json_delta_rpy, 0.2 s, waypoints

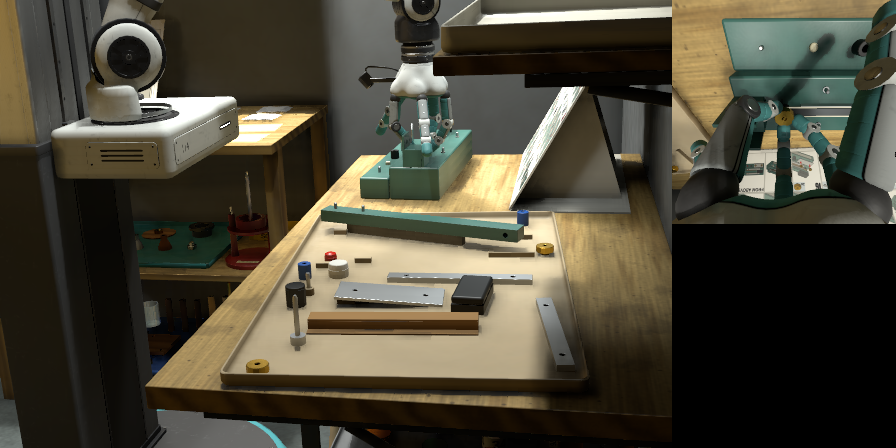R 503 228 87, 0 0 -100, 85 53 0, 18, tips 0 -17 147, 111 -36 131, 10 14 147, -10 14 146, -111 -36 131. Base. Camera 764 -1410 438, -24 93 -29, 97 24 -6

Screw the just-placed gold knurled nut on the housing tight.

{"arm": {"position": {"x": 0.2, "y": 0.2, "z": 0.5}, "rotation": {"roll": -0.1, "pitch": 0.1, "yaw": -3.0}, "grip": 0.02, "thumb": {"thumb_x": 0.0, "thumb_y": 23.6, "thumb_z": -15.4}, "index": {"index_x": -9.5, "index_y": 3.2, "index_z": 8.0}, "middle": {"middle_x": -12.7, "middle_y": -17.7, "middle_z": -13.7}, "ring": {"ring_x": 12.7, "ring_y": -16.6, "ring_z": -12.5}, "little": {"little_x": 10.5, "little_y": 3.1, "little_z": 8.7}}, "base": {"forward": 0.1, "left": 0.2, "turn_left": 0.0}}
